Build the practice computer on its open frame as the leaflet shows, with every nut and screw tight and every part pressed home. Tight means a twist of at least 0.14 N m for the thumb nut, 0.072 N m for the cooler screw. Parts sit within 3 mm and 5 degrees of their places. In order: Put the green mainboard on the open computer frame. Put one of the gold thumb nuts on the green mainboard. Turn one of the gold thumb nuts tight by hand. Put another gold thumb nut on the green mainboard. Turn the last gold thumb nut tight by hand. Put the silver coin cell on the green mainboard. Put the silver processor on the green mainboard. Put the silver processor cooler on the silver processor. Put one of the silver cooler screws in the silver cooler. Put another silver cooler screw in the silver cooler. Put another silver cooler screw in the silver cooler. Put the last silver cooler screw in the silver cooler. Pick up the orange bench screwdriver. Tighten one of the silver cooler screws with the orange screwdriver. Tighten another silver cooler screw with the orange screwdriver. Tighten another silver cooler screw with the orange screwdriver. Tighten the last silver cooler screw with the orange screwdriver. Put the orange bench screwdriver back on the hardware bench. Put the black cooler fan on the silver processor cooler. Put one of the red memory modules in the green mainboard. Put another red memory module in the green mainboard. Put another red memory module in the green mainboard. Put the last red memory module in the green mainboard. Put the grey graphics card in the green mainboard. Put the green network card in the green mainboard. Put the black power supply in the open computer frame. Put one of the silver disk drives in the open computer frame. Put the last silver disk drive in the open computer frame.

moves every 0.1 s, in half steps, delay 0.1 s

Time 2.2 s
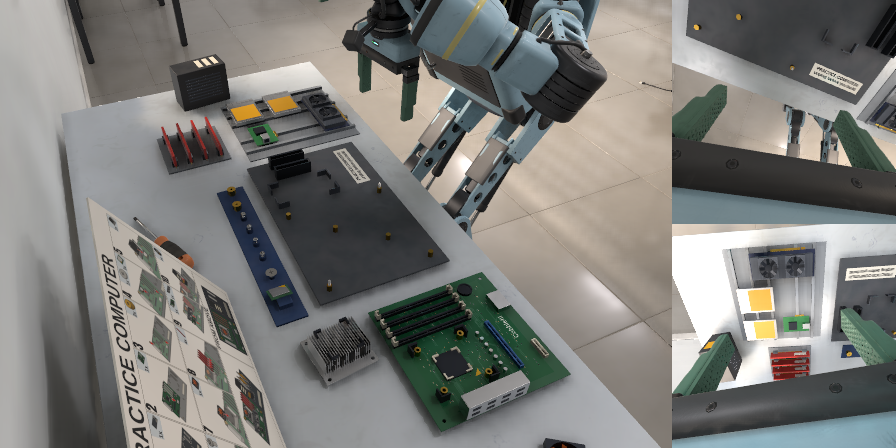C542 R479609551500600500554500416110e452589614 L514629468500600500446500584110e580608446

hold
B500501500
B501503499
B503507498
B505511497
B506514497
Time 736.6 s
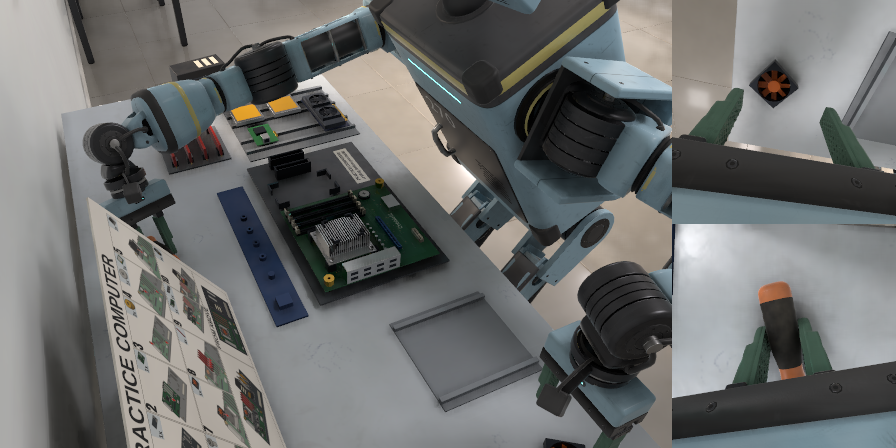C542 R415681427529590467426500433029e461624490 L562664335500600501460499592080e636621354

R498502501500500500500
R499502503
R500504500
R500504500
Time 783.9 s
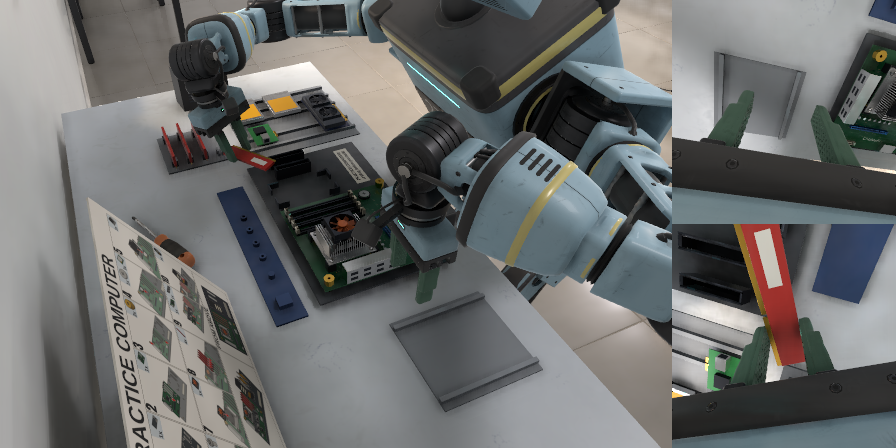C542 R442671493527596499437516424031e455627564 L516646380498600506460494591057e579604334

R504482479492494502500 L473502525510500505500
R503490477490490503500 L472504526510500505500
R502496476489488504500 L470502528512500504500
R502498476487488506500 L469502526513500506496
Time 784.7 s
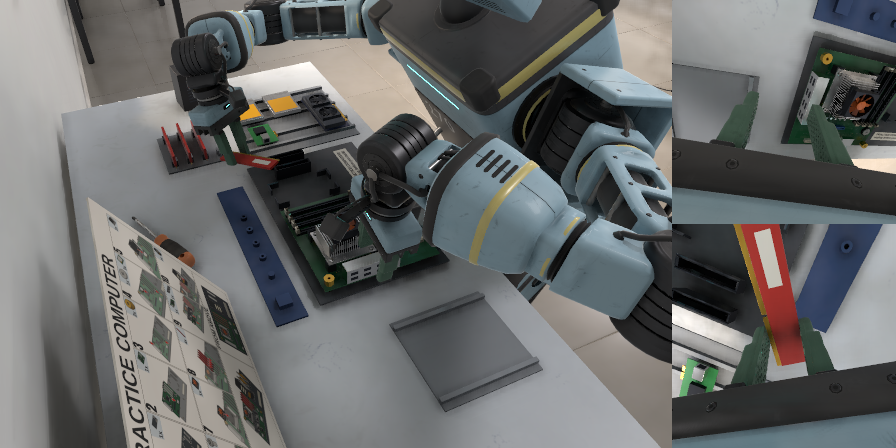C542 R443667483522597487450500413031e454627562 L504647392491597522461476589051e570602334

R504502476488488503500 L470504528510500505500
R502498476486488504500 L468500529511500507500
R502498476487488506500 L468500529511500507500
R503498477487488506500 L470502528512500504497
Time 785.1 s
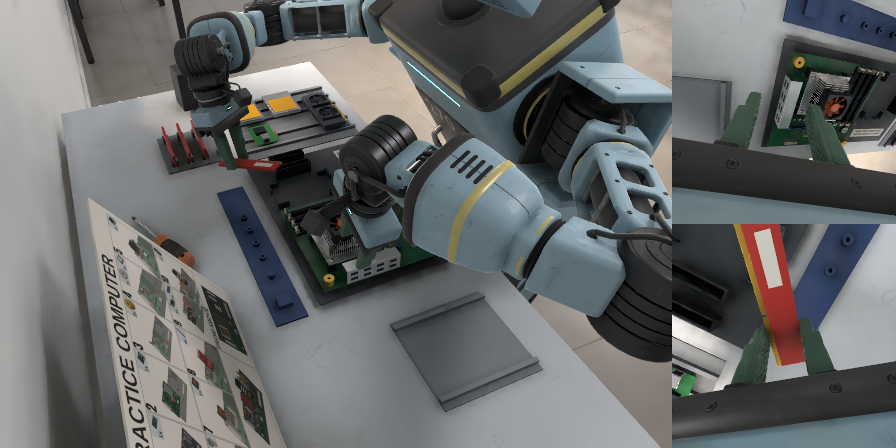C542 R443667478520596480459490410031e454629561 L497647399487594531462467586047e564604335

R503498475486488504500 L470502528512500504500
R503498475486486504500 L471500529510500505500
R502498476487486506500 L471500529510500505500
R502498476487488506500 L470502528513500506496
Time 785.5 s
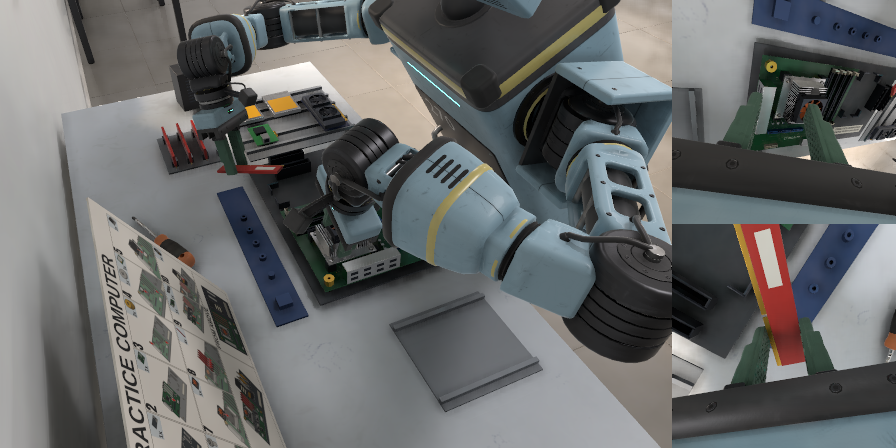C542 R444667472519594472469479407031e454631560 L490648405484591538464459583044e559605336

R503498475487488506500 L470502528513500506500
R504498476487488506500 L472502526510498505500
R503498477486488504500 L472502526510498505500
R501498478486488504500 L472502526510500505497
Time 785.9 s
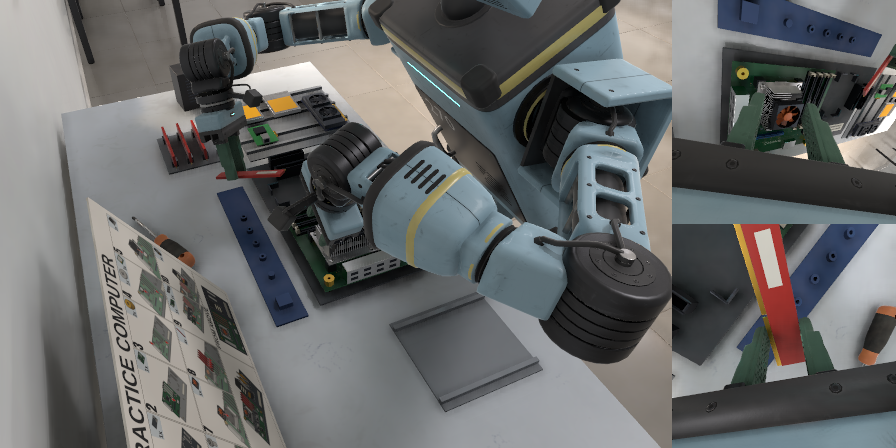C542 R444666467518592465478469408031e454632559 L484648411481587546465450579040e554607338

R501500478489486504500 L472500526513500506507
R503498477489486504500 L470500528513500506500
R503498475486488504500 L470500528510500505500
R503498475486488504500 L470502528510500505496
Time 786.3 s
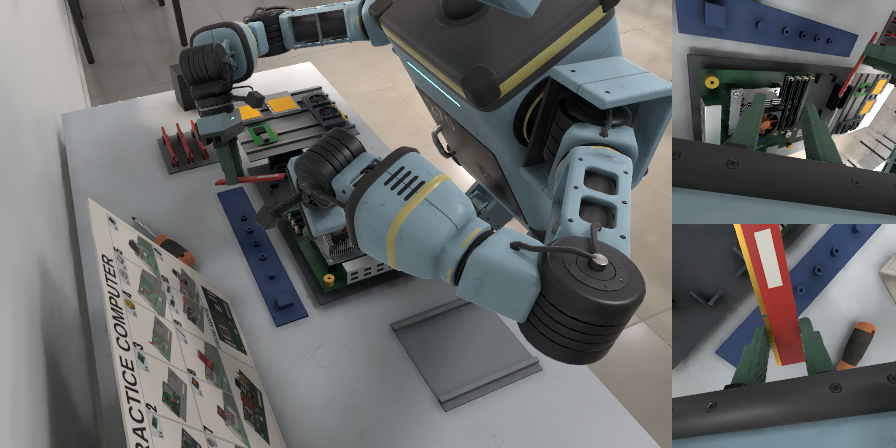C542 R445666462519589458489459409031e454634557 L478648417477581554467442574037e549610339

R504498476487488506500 L472500526512500504500e479508508
R504496476487488506500e499504494 L472500526512500504500
R504498476487488506500 L473502525510500505500
R503496475486486504500 L473502525510500505500
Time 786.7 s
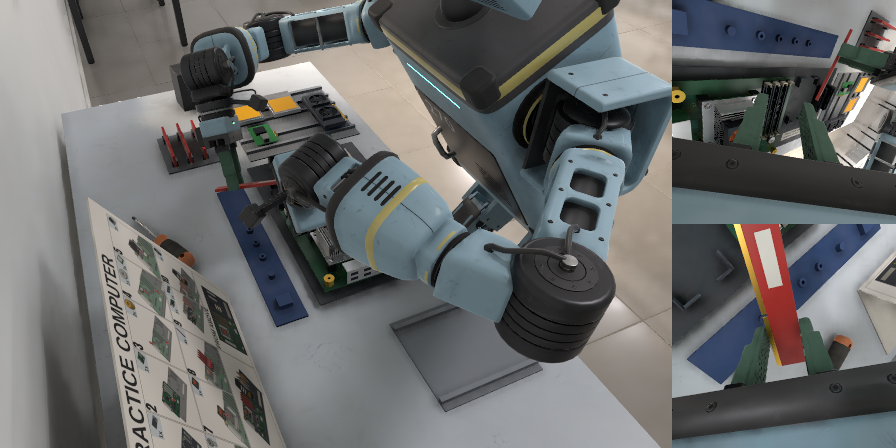C542 R445665456520585451499450413031e454636556 L471648423475575561469434569033e544612341

R504500476486486504500 L475506524508500505500
R503498477487488506500 L476508526507500503503
R504498476487488506500 L477510528
R504496476486488504500 L477514528504500502495
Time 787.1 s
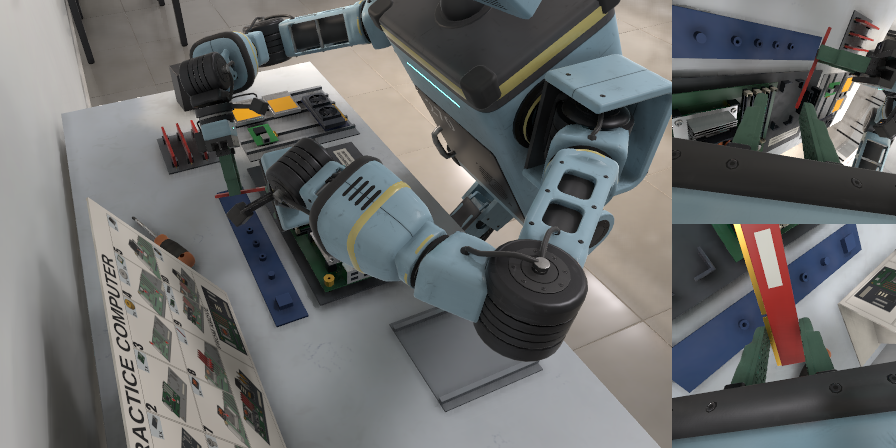C542 R446665451522580445510442419031e454638553 L466650429473571565471430565036e539615344

R504496476486488504500 L479518527
R504498476489488504500 L482520525
R504498479489488504500 L484518524
R503496482489488504500 L486518523
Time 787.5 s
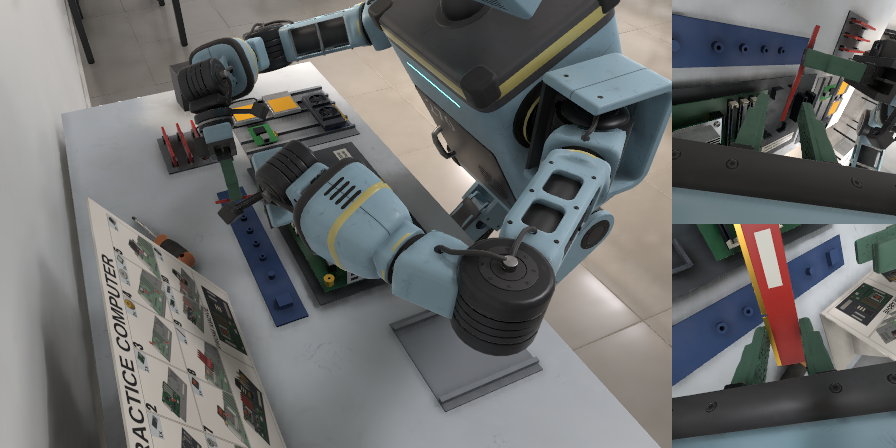C542 R447664446525576440519435426031e454641551 L461654435472570566472429564031e534618348

R502498485490490503500 L489516521e482500513
R502498485492492502500 L490514518
R502498487492494502500 L491510512
R504500491494496501500 L495510510
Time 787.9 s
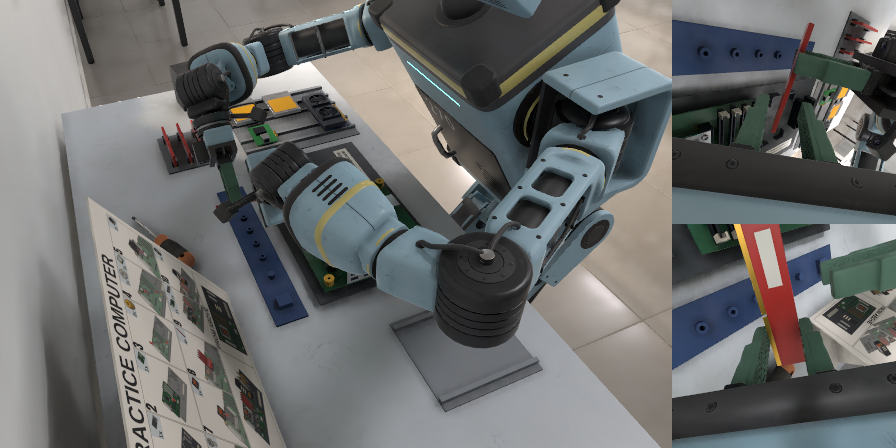C542 R448664442527572436526431433031e455642549 L459657439472570566472429564031e530618350

R503500493497496502500 L495506508
R501500495 L496504505
L497500502
hold
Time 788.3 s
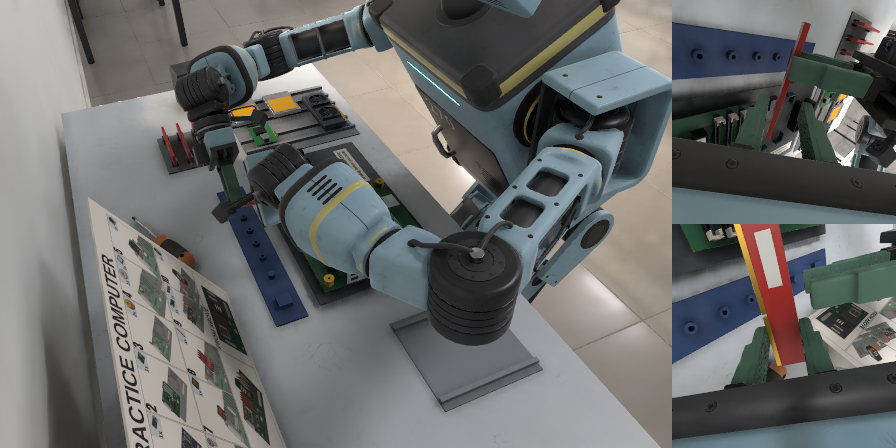C542 R448664441528571435529429435031e455643548 L458658441472570566472429564031e529619351

hold
L500500500
L500500500500500500503
L500502500
L498504501499500503493
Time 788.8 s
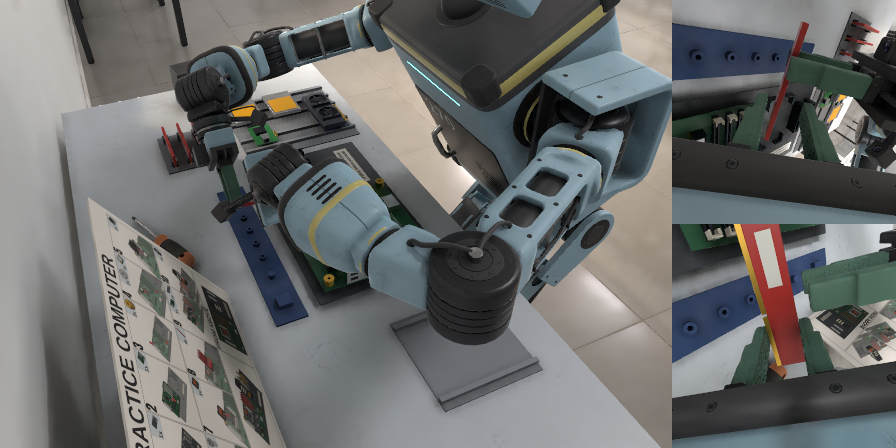C542 R448664441528571435528430435031e455642548 L458658441472570566472429564034e529619351

L496504500499502503500
L496506500499504503500
L497506502500504504500
L495506503500504504495
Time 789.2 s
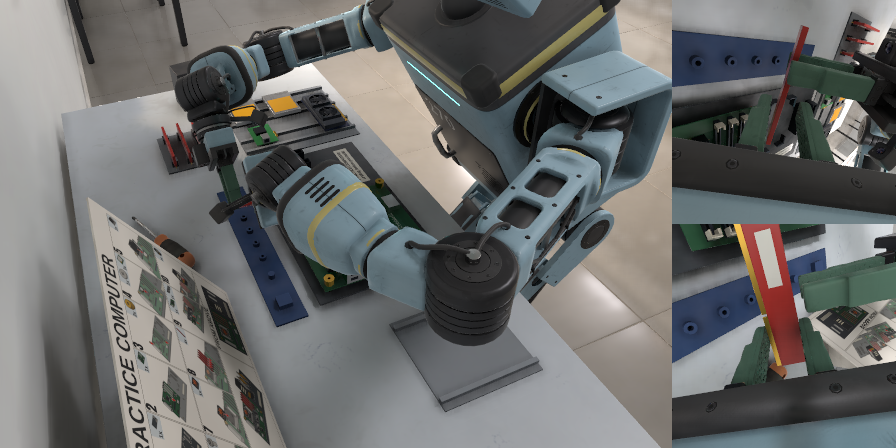C542 R448664441528571435528430435031e455642548 L457660441472570566475428565027e529620352

L495508503500504504500
L496510505500504504497
L497510507
L497510507499502503496
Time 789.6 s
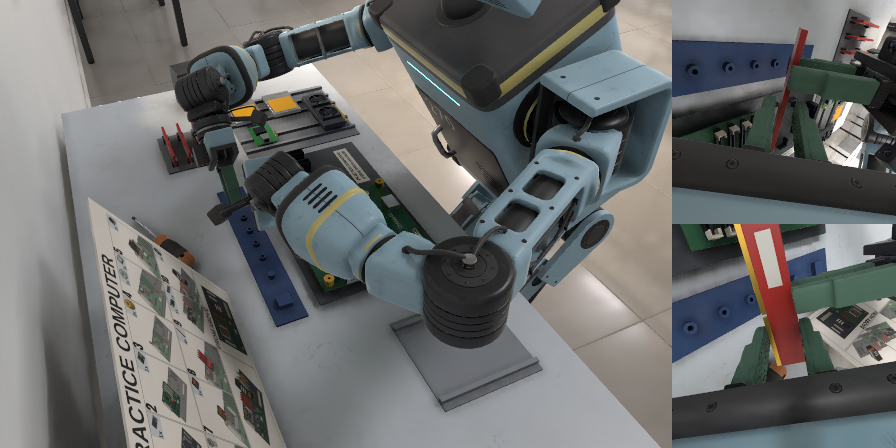C542 R448664441528571435528430435031e455642548 L456661442472569567479427565019e528622352

L495512508
L495510508
L497506507
L498504504
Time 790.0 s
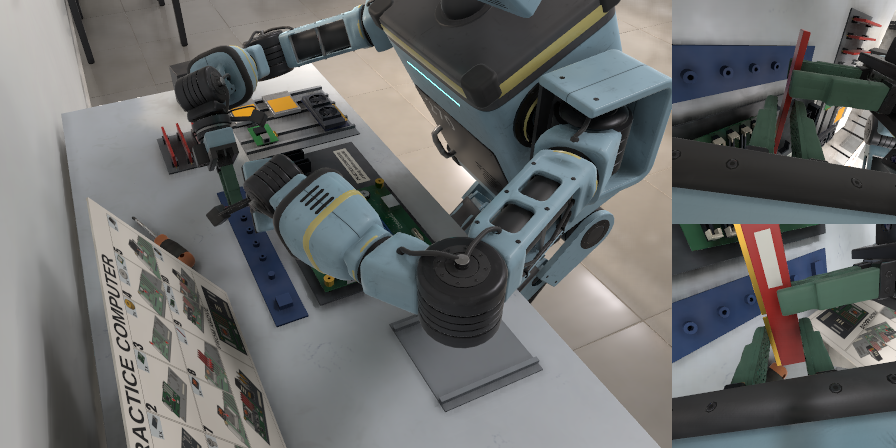C542 R448664441528571435528430435031e455642548 L455663444471569567480427566015e527623354

hold
L500500500500500500503
hold
L500500500500500500496
